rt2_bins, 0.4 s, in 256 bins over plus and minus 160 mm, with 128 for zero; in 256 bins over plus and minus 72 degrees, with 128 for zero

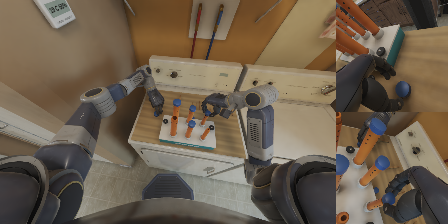R 422 -201 1109, 0 0 -100, 82 58 0, 18, tips 15 30 124, 23 62 125, 7 63 125, -10 43 56, -22 42 51. L 535 77 981, -1 0 -100, 81 58 0, 47, tips 15 -16 125, 23 -78 126, 6 -78 125, -10 -41 66, -21 -39 59. Base. Head 0 55. Camera 106 -1 1569, 57 0 -82, 0 -100 0

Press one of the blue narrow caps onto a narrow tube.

0 127 128 121 128 128 128 248 128 128 128 128 128 128 128 128 128 128 128 128 128 128 128 128 128 128 128 128 128 129 128 128 128 128 128 128 128 128 128 128 128 128 128 128 128 128 128 128 128 128
